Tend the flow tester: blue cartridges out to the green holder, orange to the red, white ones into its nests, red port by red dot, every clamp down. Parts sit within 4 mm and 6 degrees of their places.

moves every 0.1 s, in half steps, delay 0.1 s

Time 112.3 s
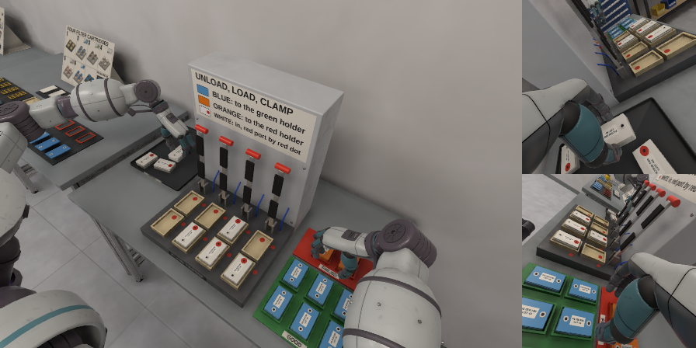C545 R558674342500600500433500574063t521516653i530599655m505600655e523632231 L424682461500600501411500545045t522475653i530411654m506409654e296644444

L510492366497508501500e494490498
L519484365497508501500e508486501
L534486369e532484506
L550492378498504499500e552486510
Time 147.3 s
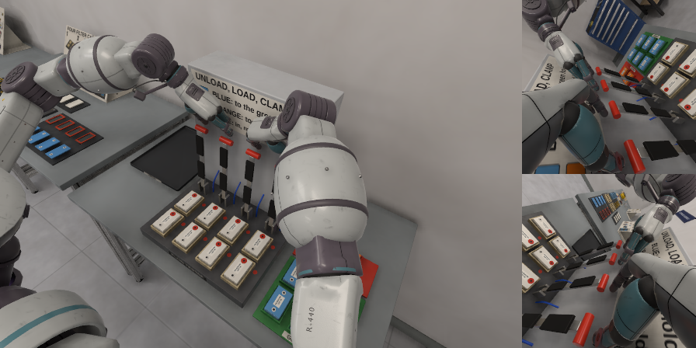C545 R513623397525588539416500554052t521507653i522603655m508555593e521602257 L471623424526588539416500555050t521489653i522393654m509445593e332608440

R498512499t500501500 L499510502t500492500i500509500m500500497
R499504497t500505500i500494500m500500499 L498504499t500499500i500502500m500501500
R494498489499500502500t500502500i500499500 L491498490497500501500t500493500i500507500m500500499
R485496479497500503500t500505500i500497500 L485496479495500502500t500503500i500497500m500500501
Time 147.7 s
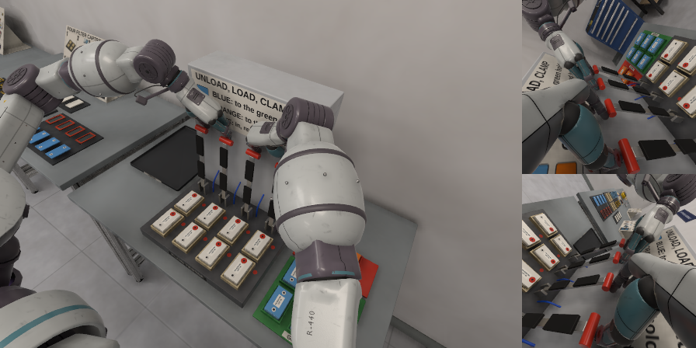C545 R513626397526588539416500554046t521511653i522602655m508555593e522604257 L471626424526588539416500555040t521484653i522400654m509446591e332609440

R475494466491500505500t501501500i500503500 L475496466491500505500e486488497
R465494452486500508500i500503500 L467496453488500508500t501505500i500496500m500500501
R456496437483500511500 L460498439485500511500t502504500i500497500
R451504427482500512500t502500500i500503500 L455502429482500512500
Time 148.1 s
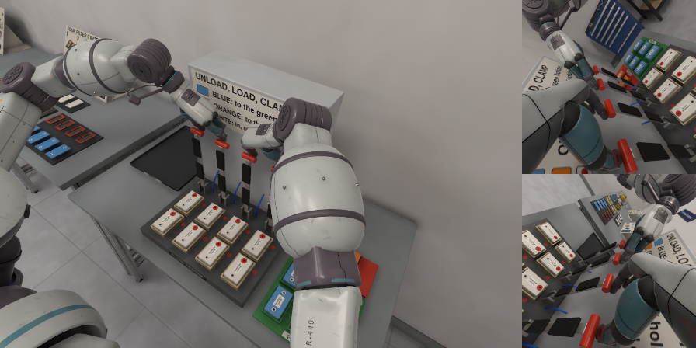C545 R508625391523591535416500554044t520514653i521601655m508555593e521604254 L466625418523591535416500554043t520485653i521398654m509446592e329608440

R446514419480500513500 L450512418480500513500i500498500e483496500
R446524414477500515500 L445522412477500515500t502501500e478498500
R444532413477500515500 L441534410479500515500e475504503
R446542419480500513500t502500500 L441544415480500513500t502500500e476514506
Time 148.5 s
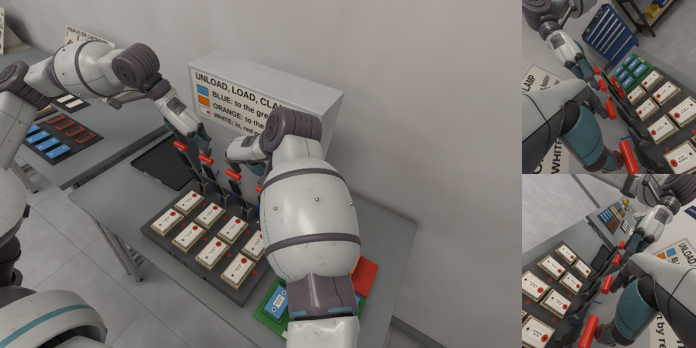C545 R498628374515596523416500555045t521514653i521604655m508555593e521607245 L456628402515596522416500554046t521488653i521397654m509446593e326607440

R446552423480500513500i501500500 L445554416480500513500t502500500e480520507
R450564425480498513500i501499500 L450564420480500512500t502499500i501501500e482524508
R451574429485498511500t501501501 L456574427485500511500e487530510
R455582433488500508500i500499500 L459584435488500508500e486530509
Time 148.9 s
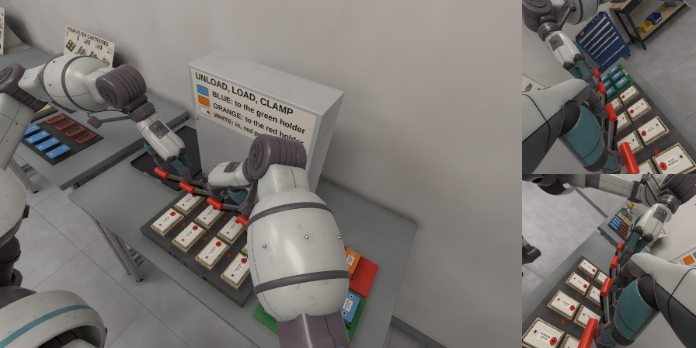C545 R487638358507599509416500554045t522513653i522604655m508555593e521615236 L445638384506599510416500554046t522488653i521396654m509446593e321610441

R463588442488500508500i500499500 L463592442489500506500i500501501e488534508
R469590453491500507500 L468594449489500506500t500499501i500501501e489538511
R472592461493500506500 L474594457e493542512
R477590465t501500499 L480592469495500502500t499499500i500501500e498544510
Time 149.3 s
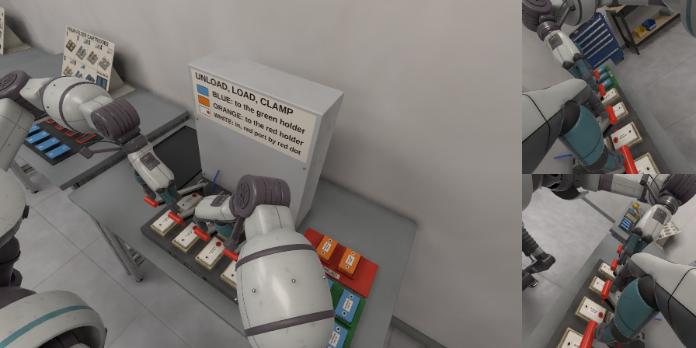C545 R478655345502600502416500554044t522514654i521602654m508555593e521627227 L437656371502600502416500554045t523487653i521397655m509446593e319617443

R483582472497500501500 L484582476e497536507
R490572481t500499499 L487570484e498530506
R495558490t499499500 L490556492e498524506
R498546495e497520492 L496546499e499524504
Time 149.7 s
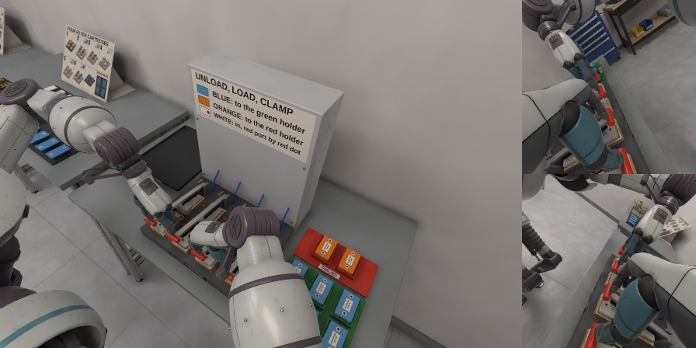C545 R475672340500600500416500554044t523514653i522602654m508555593e520637221 L433673366500600501416500554044t522486653i521398655m509446593e318624445

R499532497 L500532500i500500499e499516504
R501522498t499500500 L500520500
R501514496 L498512499
hold
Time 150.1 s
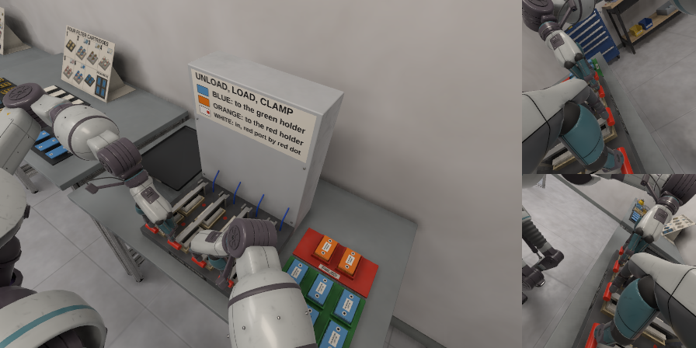C545 R474680339500600500416500554045t522513653i522602654m508555593e519641219 L433680366500600500416500554044t522486653i521398654m509446593e318628445

hold
R499498502 L500500500
R501482503 L500482500t500501500
R501458503t500498500i499501500 L501456498t500502500i500498501
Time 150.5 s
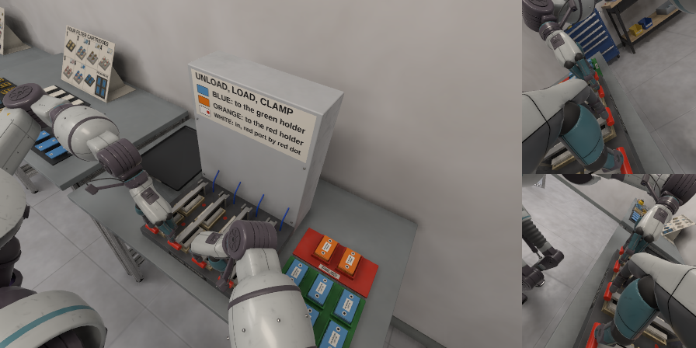C545 R474680338500600500416500554045t521514653i522602654m508555593e519641219 L433680366500600500416500554044t521486653i521398654m509446593e318628445

R503424497t500495500i500505500 L496422500t500505500i500495500e493460491
R506402490t500492500i500508500 L487400501t500508500i500492500e485450488
R510392480t500490500i500510500 L473388502t500510500i500490500e473452487
R514398471t500489500i500511500 L463394502t500511500i500489500e462458487
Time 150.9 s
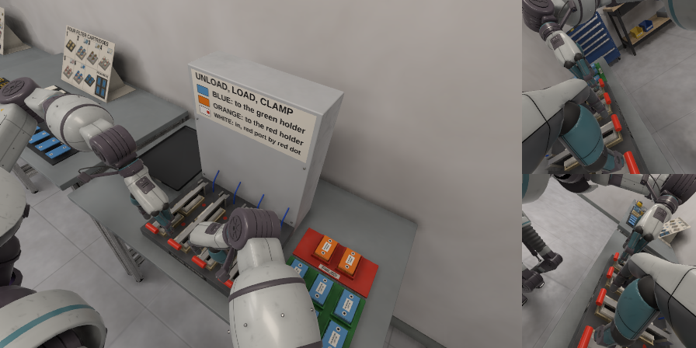C545 R475667338500600501416500554051t521509653i521607655m508555593e519637220 L432666366501600500416500554051t521490653i521393654m509446593e316621444

R517410468t500488500i500511500 L457408505t500511500i500490500e461462485
R521430468t500489500i500507501 L460426504t500511500i500490500e463476490
R517450472i500506500 L469448503e476482490
R514466482 L481464503e483486493
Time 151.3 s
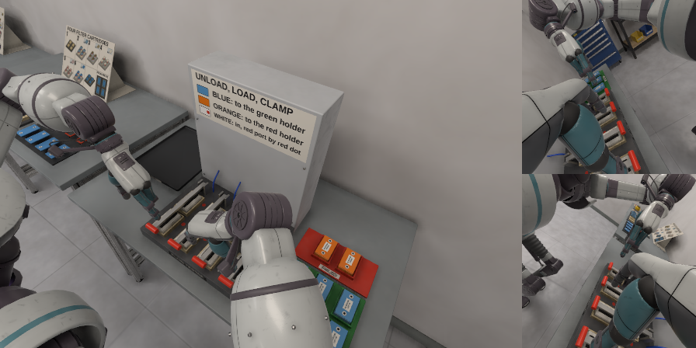C545 R478648332501600501416500554073t521494653i521621655m508555593e518636219 L424648366501600501416501554072t521505653i521378655m509446593e308614442

R508482490 L491482501
hold
hold
hold
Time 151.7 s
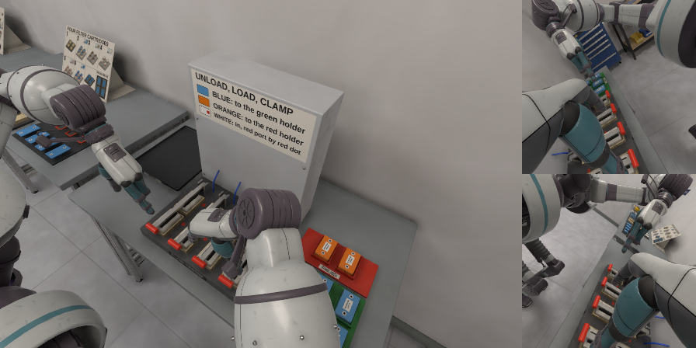C545 R480644329500600500416500554078t521491653i521624654m508555593e518636218 L421643366501600500416501554077t521508653i521376654m509446593e306612441

hold
hold
hold
hold
